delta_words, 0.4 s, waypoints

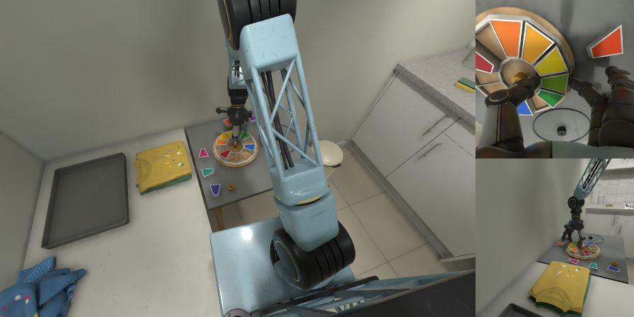R 0 779 691, 0 100 -1, 18 1 98, 53, tips 0 -40 176, 30 100 173, 0 36 178, -30 104 172. Camera 825, 0 83 56, 100 0 0

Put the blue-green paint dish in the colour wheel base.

R up 15 open 5t500498500i500524485m500503500r500520486
